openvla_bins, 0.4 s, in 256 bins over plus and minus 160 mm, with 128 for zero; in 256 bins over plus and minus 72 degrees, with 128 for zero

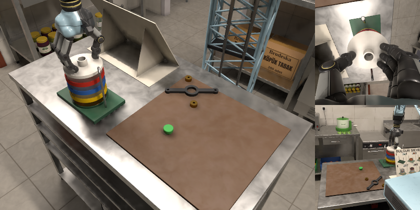R -253 -159 925, -1 73 69, -80 41 -44, 68, tips 0 -46 176, 30 42 178, 0 46 178, -30 42 178. Base. Camera 718, -1 -72 -69

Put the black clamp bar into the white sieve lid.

133 101 100 128 127 127 108 128 128 128 128 128 128 128 127 128 128 128 128 128 128 128
